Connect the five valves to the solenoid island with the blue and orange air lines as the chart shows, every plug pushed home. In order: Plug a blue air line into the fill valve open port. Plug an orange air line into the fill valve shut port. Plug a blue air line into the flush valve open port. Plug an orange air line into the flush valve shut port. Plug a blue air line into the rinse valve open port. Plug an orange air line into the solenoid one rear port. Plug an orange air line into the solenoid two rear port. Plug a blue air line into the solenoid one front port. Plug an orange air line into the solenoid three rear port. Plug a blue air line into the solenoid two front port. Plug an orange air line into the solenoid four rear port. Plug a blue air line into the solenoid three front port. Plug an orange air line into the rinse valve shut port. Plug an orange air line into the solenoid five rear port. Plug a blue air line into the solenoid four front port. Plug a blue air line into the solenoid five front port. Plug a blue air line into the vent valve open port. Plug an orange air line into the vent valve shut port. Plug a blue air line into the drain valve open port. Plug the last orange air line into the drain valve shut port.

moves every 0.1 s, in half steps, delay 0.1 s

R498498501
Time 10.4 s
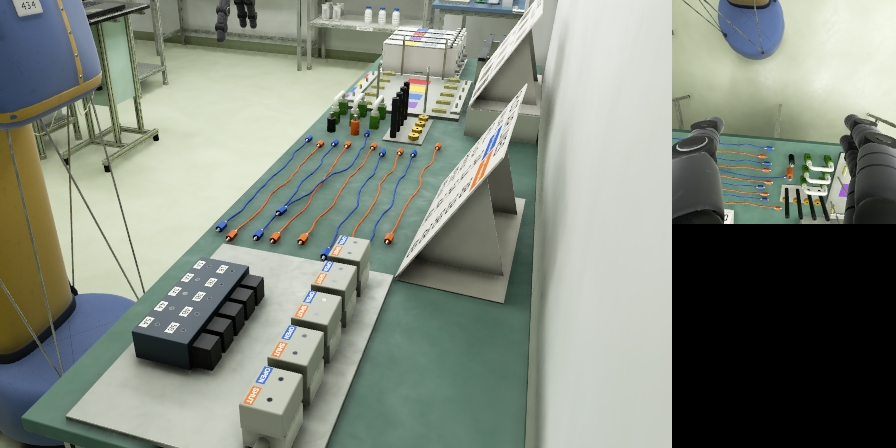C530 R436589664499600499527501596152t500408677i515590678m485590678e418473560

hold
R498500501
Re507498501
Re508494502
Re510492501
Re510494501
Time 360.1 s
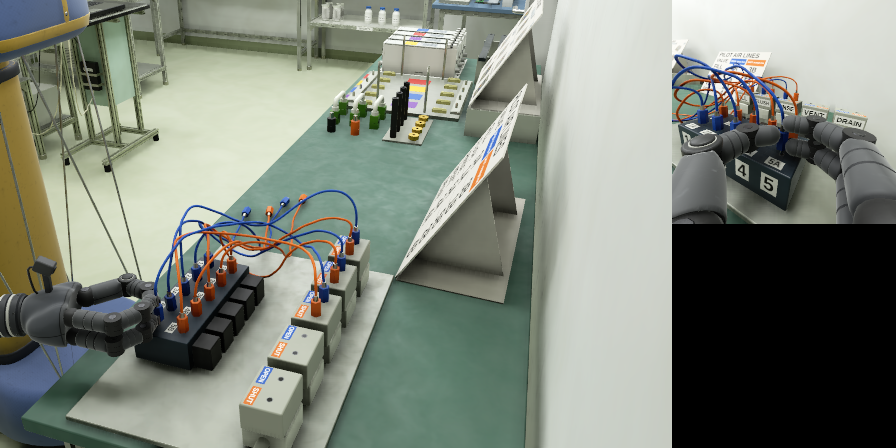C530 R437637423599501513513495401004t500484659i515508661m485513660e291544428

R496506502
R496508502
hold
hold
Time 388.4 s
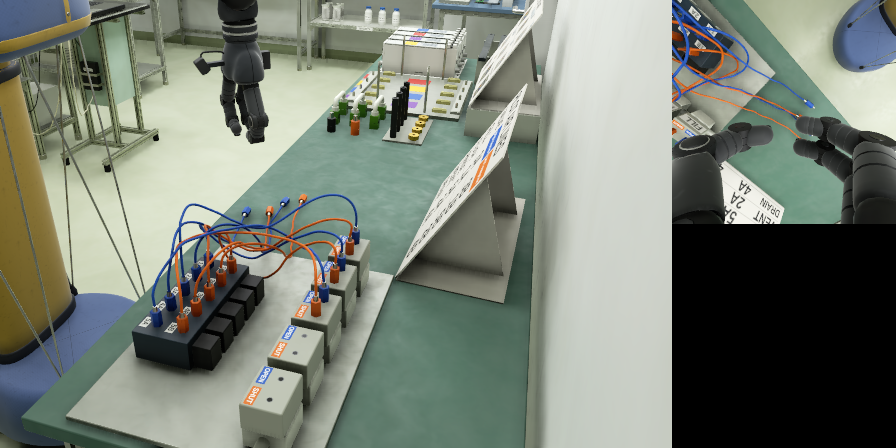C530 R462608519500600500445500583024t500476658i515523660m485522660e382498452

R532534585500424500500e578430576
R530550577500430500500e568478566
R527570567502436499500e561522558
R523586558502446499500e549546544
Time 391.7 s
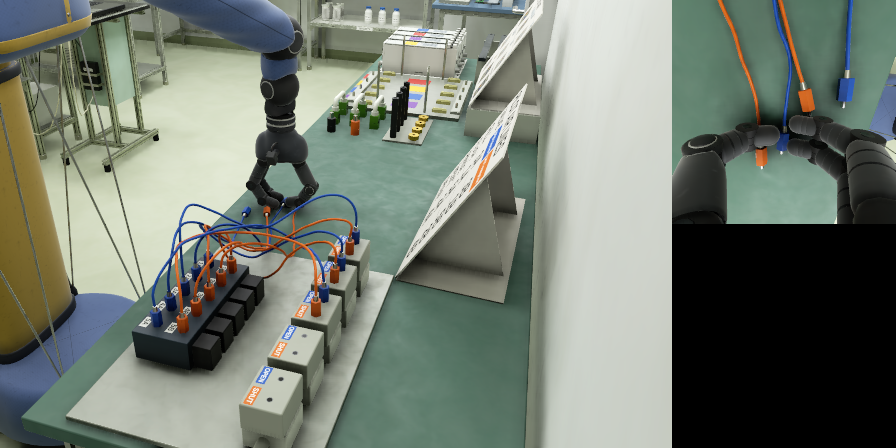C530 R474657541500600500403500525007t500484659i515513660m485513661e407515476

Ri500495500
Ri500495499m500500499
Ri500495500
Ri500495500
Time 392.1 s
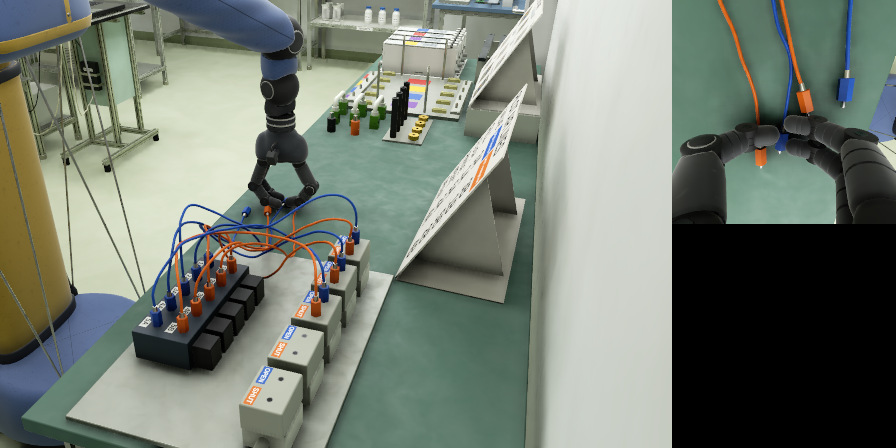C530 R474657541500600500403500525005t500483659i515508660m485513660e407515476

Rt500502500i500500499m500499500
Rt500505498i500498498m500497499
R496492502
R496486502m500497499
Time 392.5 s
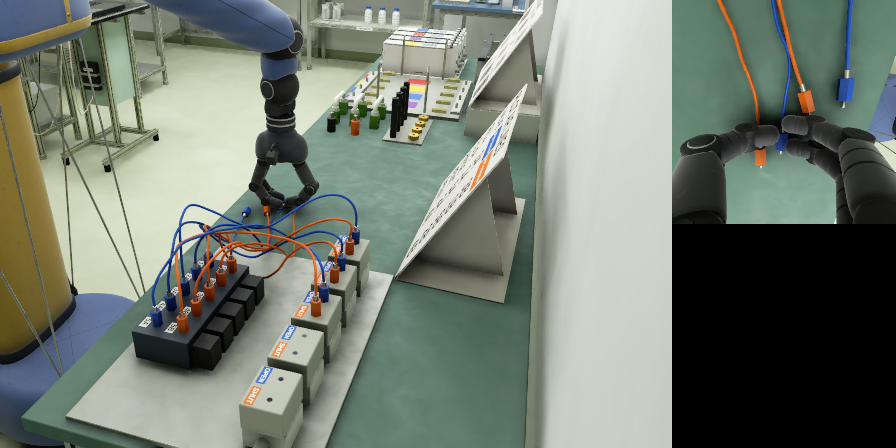C530 R474657541500600500403500525004t500484659i515507660m485513660e407515475

R499476503t500504498m500496498e500484500
R499470503t500505497i500496498
R499472503m500495498
R499482503t500506497
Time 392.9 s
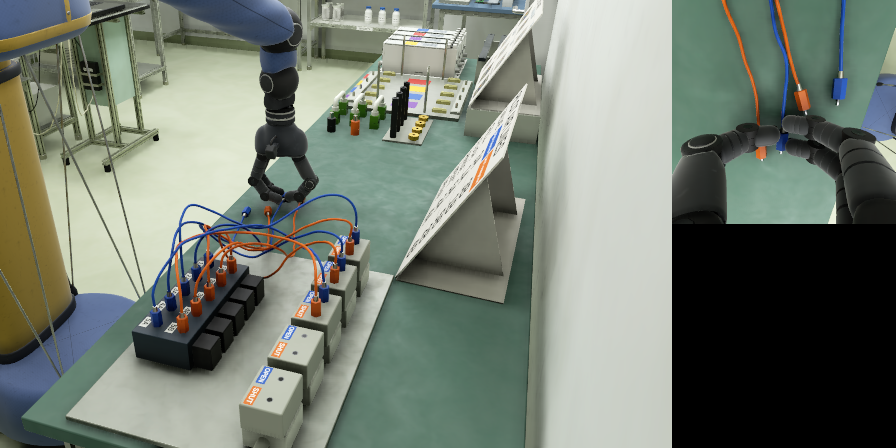C530 R474652541500600500403500525003t500484659i515507660m485513660e407511475

R499488503i500495498
Rt500507496i500495497m500494497
R498496501t500508496i500494497m500493497
hold
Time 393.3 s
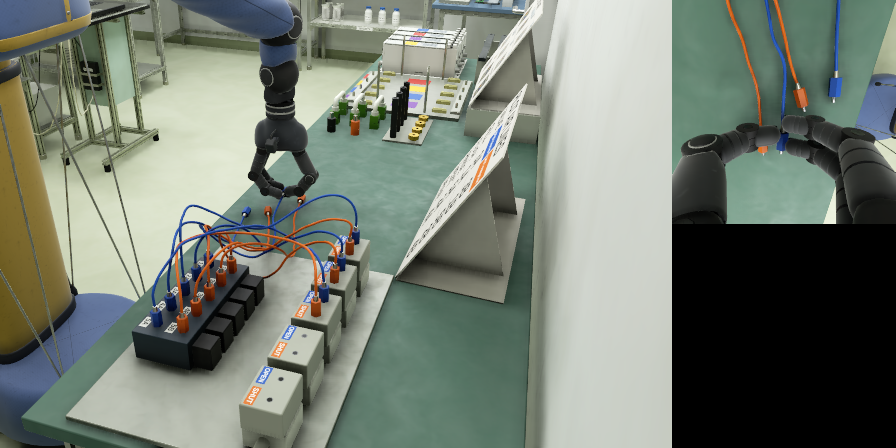C530 R474650541500600500403500525003t500484659i515506660m485513661e406511475

Rt500509495i500494496m500492496
hold
R498494501t500510495i500493496m500491496
R499476494501500497500
R500452484501502497500
R500428475503512496500t500511493i500491495m500490494
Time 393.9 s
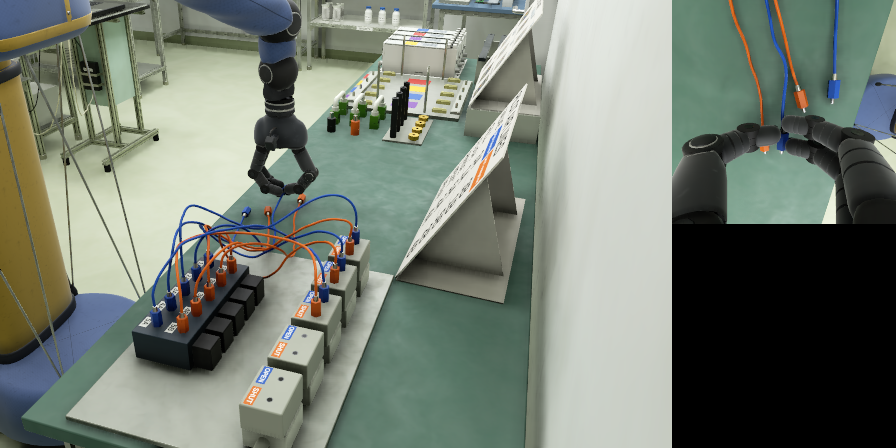C530 R474646539501600500403501526002t500485659i515506660m485513661e404508472

R501412465503524496500
R501404456504536495500t500512493m500489494e455456454
R505400447504548495500i500490495e447454449
R504408436506558494500t500513492i500490494m500488493e440472444
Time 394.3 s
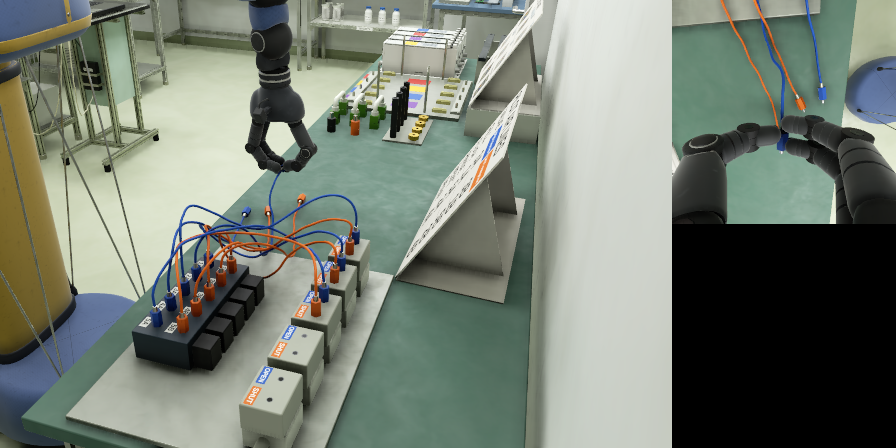C530 R474627530506600502413504550002t500485659i515506660m485513661e394498462

R507416425510566493500t500514492e434480442
R504436420512570493500t500514491i500489494m500487493
R506446415514574492500t500515491
R508454414515576494500
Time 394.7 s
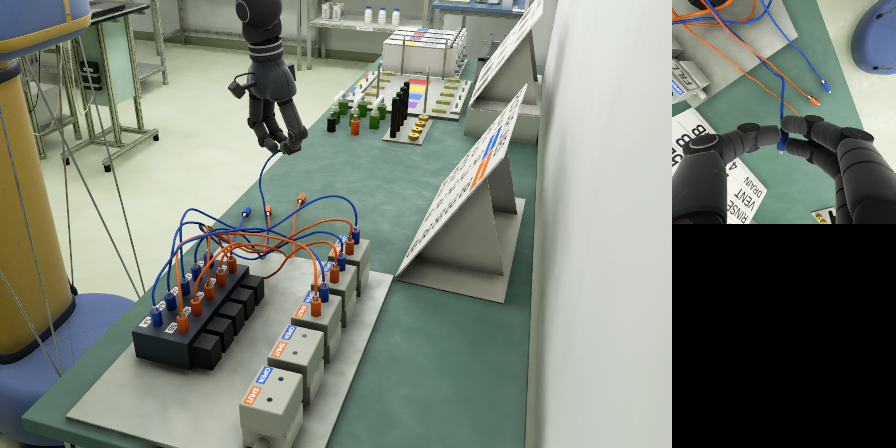C530 R476612512514599506450502586002t500485660i515505660m485513661e378496449

R507460412518578495500t500516490i500488493m500486492
R506466415519578494500e430512456
R505470413522580495500
R506474415523580497500t500517489i500487492m500484491
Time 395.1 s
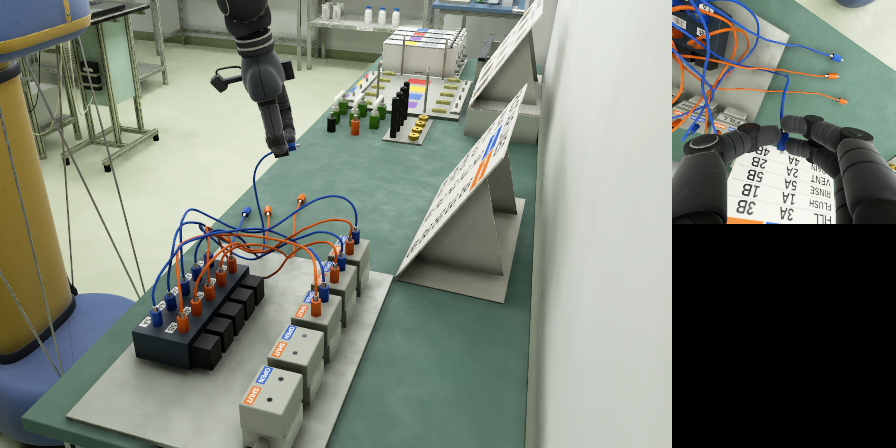C530 R478605493522597510506489599002t500485660i515505660m485513661e363498439

R505478413523580497500
R506482415526578497500t500518488e444522472
R508482414529578498500t500519487i500486491m500483490e444520473
R508486414531578499500e449524478
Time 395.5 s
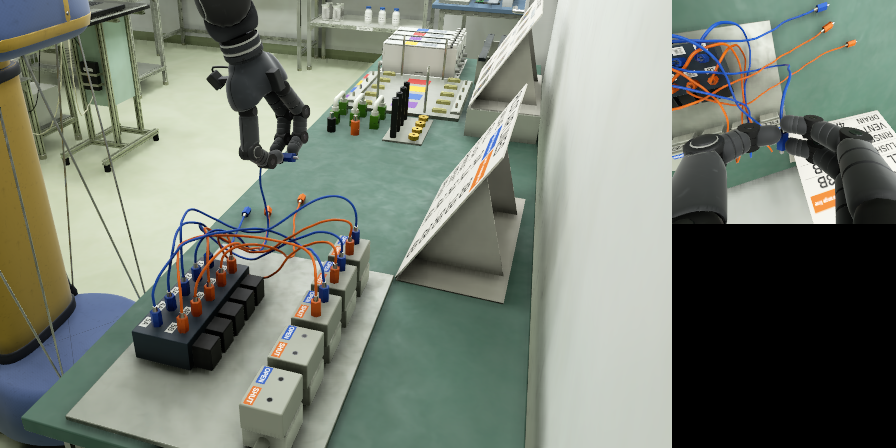C530 R480601474530594513560471575001t500485660i515505660m485512661e350502433

R505490413532580501500e452528478
R507490412532578501500
R506494415534576500500
R505498413537574501500
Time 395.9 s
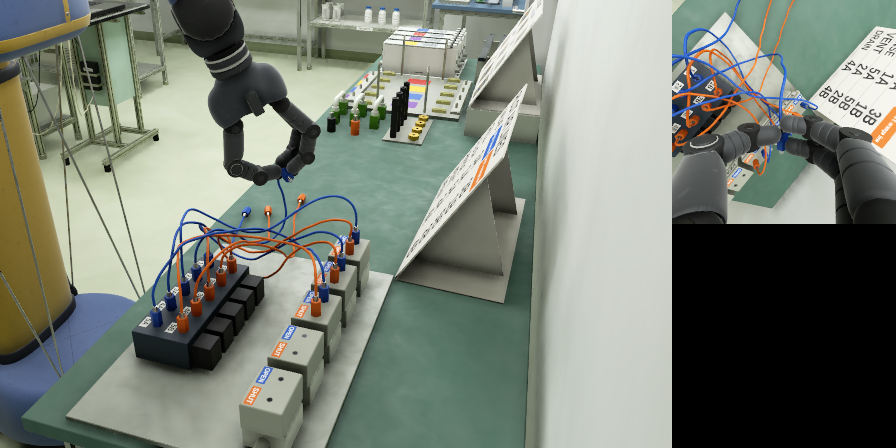C530 R481600455538591516589460521001t500485660i515504660m485512661e341508430

R506498410538574500500
R506502410540572499500e467528490
R504506411544570497500e461532492
R505510413548566492500e459538491
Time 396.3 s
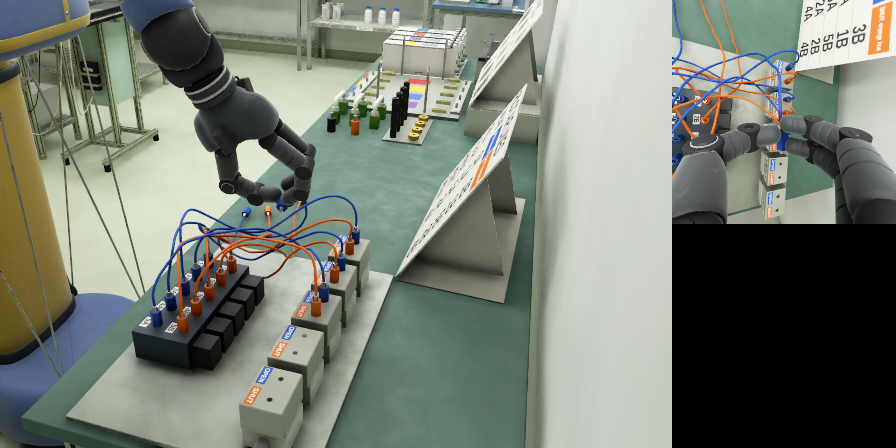C530 R483601435548586521584463460001t500485660i515504660m485512661e333513428

R504518416551562488500e457548492
R503520421552554483500e449550494
R502526433552546478500e454552495
R502530444547534474500e456554499
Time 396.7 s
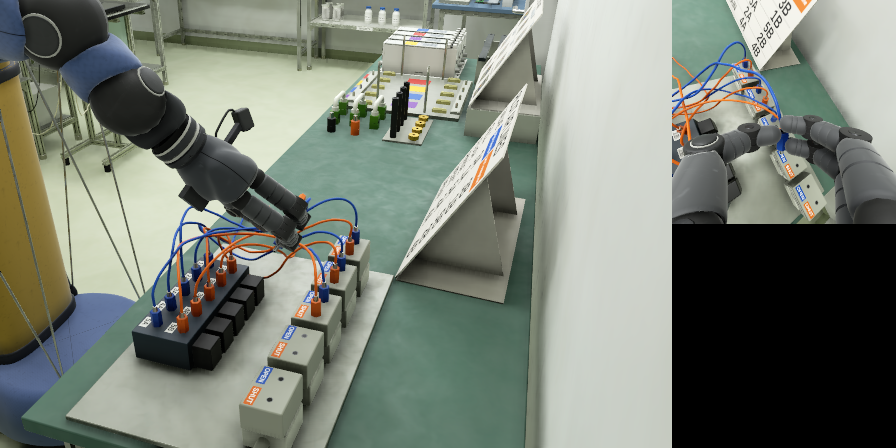C530 R485606418565571528555481419000t500487659i515499657m485513662e323523426

R502530458543524470500
R502532467537518468500
R506530474530512468500
R508532485527506465500
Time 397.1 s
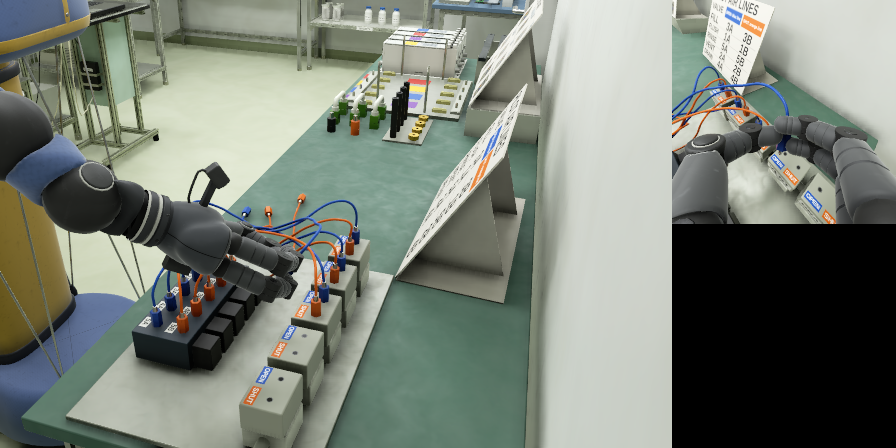C530 R486612410581547534541496409000t500487659i515498657m485513662e317535427

R510534493523504463500
R512536500519502460500
R516534509514502458500
R516534512513502461500
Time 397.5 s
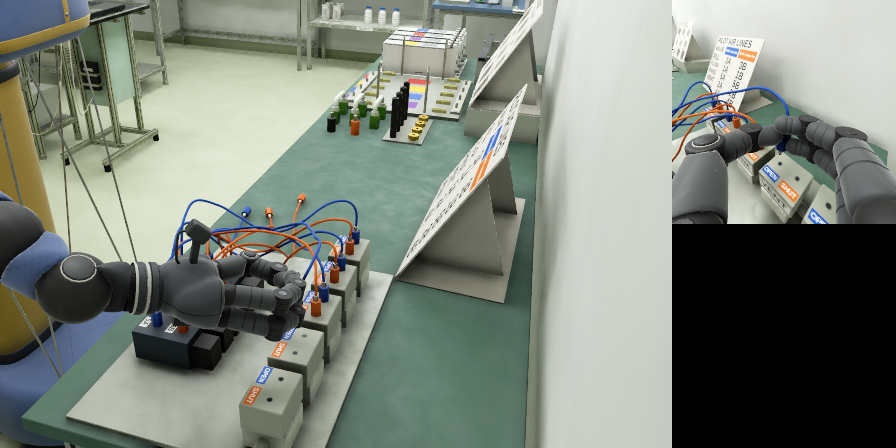C530 R489619408591519538539499408000t500487659i515498657m485513662e319553432

R511530512512500468500
R506524511508500477500e533586548
R502516508504502486500e525564537
R499510507502502492500t500517489i500493496e520542528
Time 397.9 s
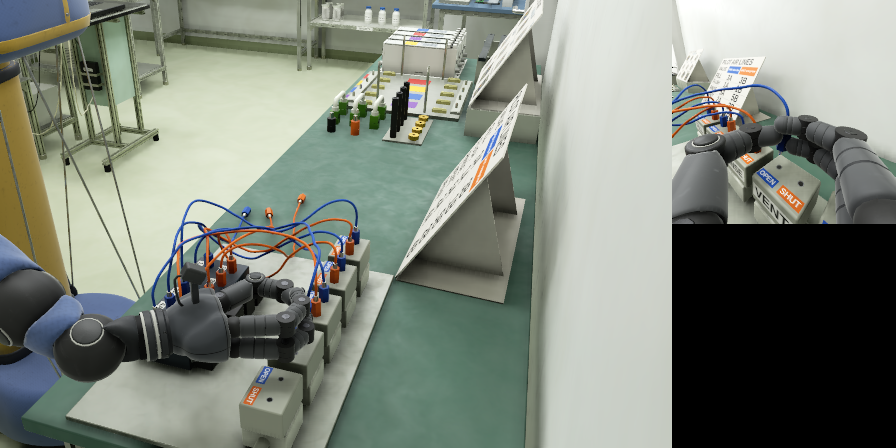C530 R491625409592502538538499408000t500487659i515498657m485513662e323569440

R498502505501502493500t500514491i500496497m500484491e519528519
Rt500510494i500498499m500487493
R500498504t500508495i500500499m500489494e516516512
Re515514510
